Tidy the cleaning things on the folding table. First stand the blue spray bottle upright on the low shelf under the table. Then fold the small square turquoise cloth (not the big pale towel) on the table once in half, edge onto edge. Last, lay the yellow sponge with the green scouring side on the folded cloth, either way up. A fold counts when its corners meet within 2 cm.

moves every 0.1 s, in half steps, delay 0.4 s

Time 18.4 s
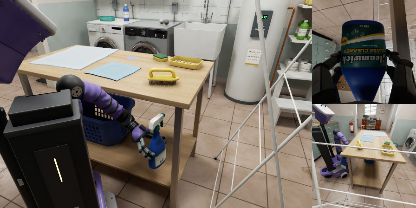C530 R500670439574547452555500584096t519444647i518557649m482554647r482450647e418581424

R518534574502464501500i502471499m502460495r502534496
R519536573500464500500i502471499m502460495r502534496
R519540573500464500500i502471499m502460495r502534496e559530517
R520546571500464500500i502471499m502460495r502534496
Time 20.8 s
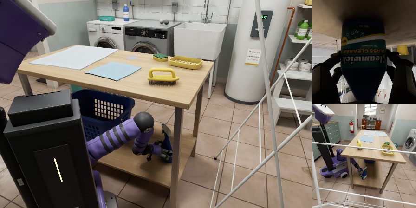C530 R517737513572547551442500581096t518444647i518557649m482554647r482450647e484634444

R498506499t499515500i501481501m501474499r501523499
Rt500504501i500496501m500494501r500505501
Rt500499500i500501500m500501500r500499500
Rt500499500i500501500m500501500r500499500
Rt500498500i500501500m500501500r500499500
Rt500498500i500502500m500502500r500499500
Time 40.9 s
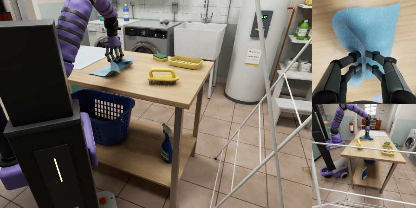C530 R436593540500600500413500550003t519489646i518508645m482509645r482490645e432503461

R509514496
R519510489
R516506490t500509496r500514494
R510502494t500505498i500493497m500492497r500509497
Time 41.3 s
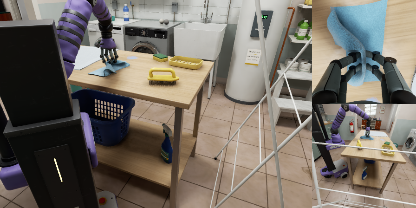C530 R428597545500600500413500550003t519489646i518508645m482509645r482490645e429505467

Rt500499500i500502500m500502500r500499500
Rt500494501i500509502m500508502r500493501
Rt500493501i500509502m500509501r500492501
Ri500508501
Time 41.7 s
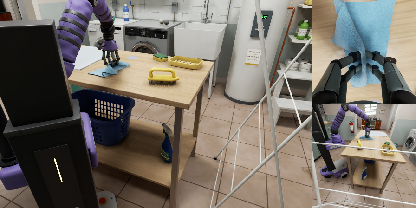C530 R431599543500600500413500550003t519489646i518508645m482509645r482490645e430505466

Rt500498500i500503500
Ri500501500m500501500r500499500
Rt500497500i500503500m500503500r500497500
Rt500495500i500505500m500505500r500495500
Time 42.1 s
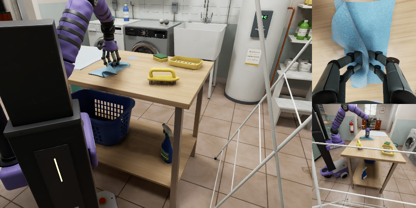C530 R431599543500600500413500550017t519483647i518516646m482516646r482483646e431505466

Rr500496500
hold
Rt500498500i500503500m500503500r500497500
Rt500495500i500505500m500505500r500495500
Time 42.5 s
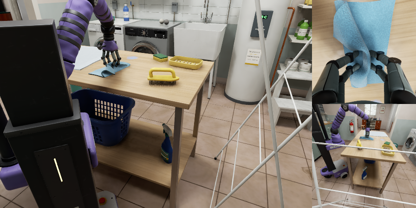C530 R431599543500600500413500550023t519480647i518520646m482520646r482480646e430505466

hold
Rr500497500
hold
R495500504
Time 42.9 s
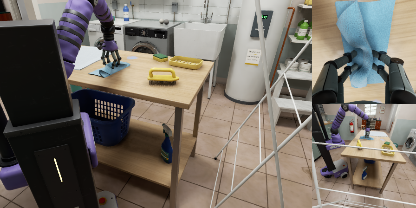C530 R431599543500600500413500550032t519476647i518524646m482524646r482476647e430505466

R487500507
R476500512
R468500519
R461502523
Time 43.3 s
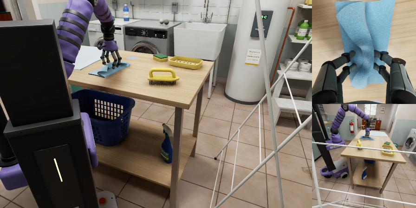C530 R431599543500600500413500550039t519472647i518528646m482528646r482472647e430505466

R459502522
R459500524
R460500525
R465490520
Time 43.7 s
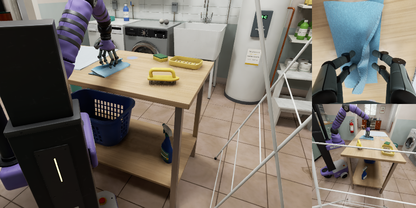C530 R425599547500600500413500550039t519472647i518528646m482528646r482472647e429506469

R471476517
R479462514
R495452513503502499500t500497500i500503500m500503500r500497500
R522454518506504496500t500492500i500509500m500509500r500492500
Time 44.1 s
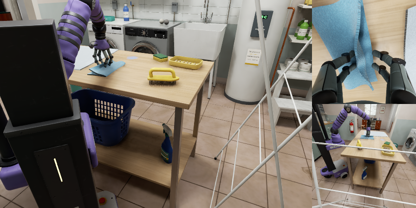C530 R416599552500600500413500550039t519472647i518528646m482528646r482472647e425509473

R549464523510508494500t500487500i500514500m500514500r500486500
R576478532514512491500t500484500i500517500m500517500r500483500
R593486537517514489500t500483500i500518500m500518500r500482500
R601492539517514489500t500482500i500518500m500518500r500482500e528512503
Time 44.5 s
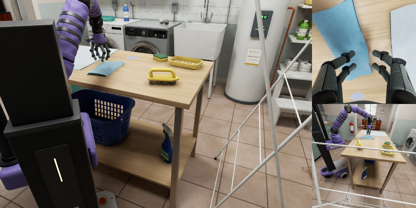C530 R413590555501600501414500551043t519470647i518529646m482529646r482471647e422509474

R599492540517514489500t500483500i500517500m500517500r500483500e528516507
R599492540516516486500
R599492540517516484500
R599496540517516484500
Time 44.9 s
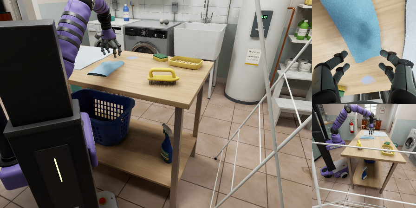C530 R431586563508599511419500559083t519450647i518549647m482549647r482451647e425509474

R600498538514516485500
R599500540514514485500
R601502541515514483500
R601502541515514483500
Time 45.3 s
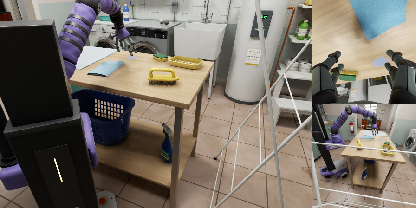C530 R454584572520595522427500568110t519436647i518563647m482563647r482437647e430513476

R596502541515514483500
R594504540514516482500
R586504538511514483500
R565502527508510488500
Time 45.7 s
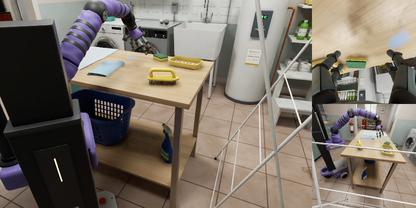C530 R477584582534589529435500576111t519436647i518563647m482563647r482437647e434521482

R541500517506506492500
R520498508
hold
hold
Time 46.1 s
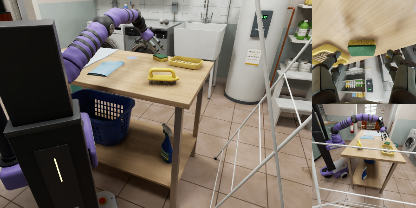C530 R497585590547582532443500582111t519436647i518563647m482563647r482437647e438536491

hold
R504506502500496500500
R507514504500492500500
R512526506500488500500
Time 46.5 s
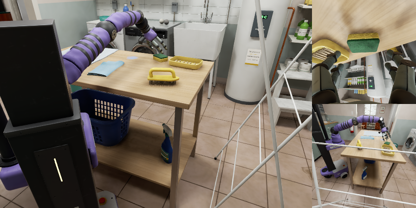C530 R501585592550580533445500583111t519436647i518563647m482563647r482437647e440543494

R516534508500486500500t500503500i500498500m500498500r500502500
R518540509500486500500
R516542508500490500500t500503500
R512536506t500499500
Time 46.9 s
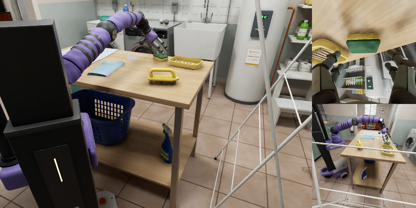C530 R502587592549580535441500581111t519436647i518563647m482563647r482437647e440543493

R508528506t500501500i500498500m500498500r500502500
R504520505i500499500m500499500r500501500
R503514504500498500500i500498500m500498500r500502500
Ri500501500m500500499r500500499
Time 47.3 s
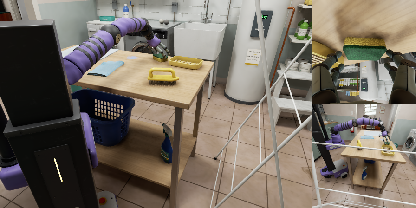C530 R506596594545580539435500576106t519439647i518561647m482561647r482439647e444546493

Ri500501500m500501500
Rm500501500r500499500
Rt500505500i500494500m500494500r500505500
Rt500510500i500489500m500488500r500511500
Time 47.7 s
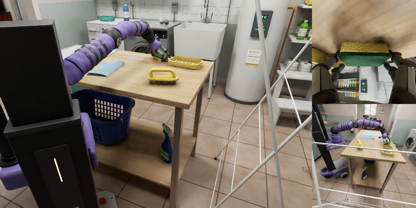C530 R506600595545580539434500575104t519440647i518560647m482560647r482440647e445550494

Rt500511500i500488500m500488500r500512500
Rt500499500i500498500m500498500r500502500
Rt500498500i500499500m500500501r500501500
Rt500499500i500498500m500499500
Rt500502500r500502500
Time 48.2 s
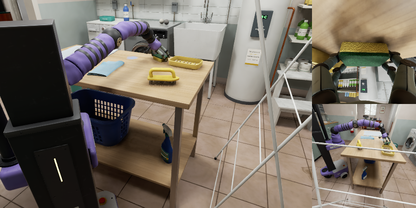C530 R506600595545580539434500575091t519447647i518554647m482552646r482447646e445550494

Rt500503500i500496500m500497500r500503500
Rt500503500m500497500r500504500
Rt500503500i500496500
Rt500503500
R498494499t500503500i500496500m500498500r500503500
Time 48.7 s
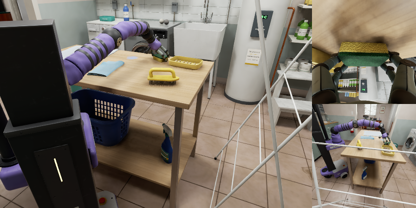C530 R506600595545580539434500575090t519447647i518552646m482549647r482450646e445550494

R495486497500502500500t500503500
R486472493500506500500t500503500i500496500m500497500
R477460488500508500500t500503500i500495500r500503500
R464452479500512500500t500503500
R449456469500518500500t500504500m500497500
R430466462500524500500e454420476
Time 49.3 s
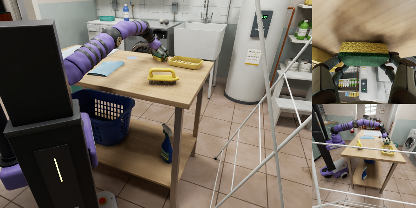C530 R506599595545580539435500576087t519448647i518551646m482548647r482452646e445549494

R417480455500528500500r500503500
R411490450500532500500i500495500
R408494448500534500500
R408496448497532501500t500503500m500497500
